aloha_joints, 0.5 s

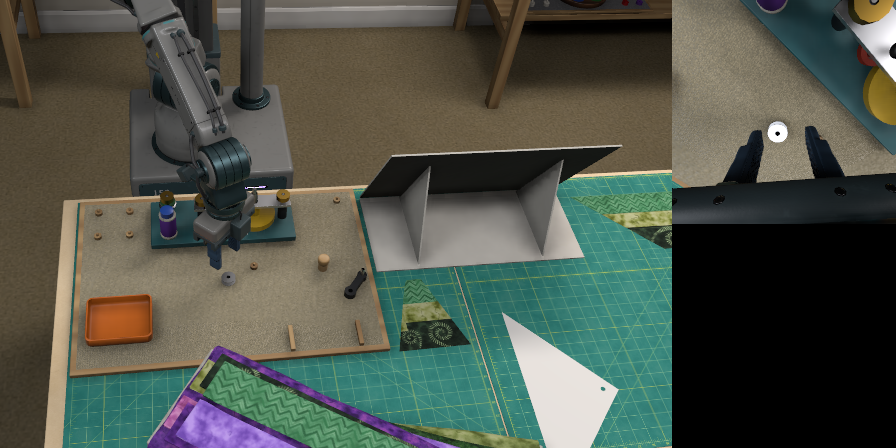R joints 37 21 52 112 -19 57 156, 491 46 72, -1 0 -100, -74 68 1, 43. Torso joints 459. Base. Camera 1443 -17 1223, -65 18 -74, 16 98 9
[0.648, 0.359, 0.910, 1.949, -0.334, 1.000, 2.729, 0.39, 0.459, 0.000, 0.000, 0.000]

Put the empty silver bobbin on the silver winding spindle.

[0.592, 0.428, 0.879, 1.910, -0.391, 0.983, 2.728, 0.36, 0.459, 0.000, 0.000, 0.001]
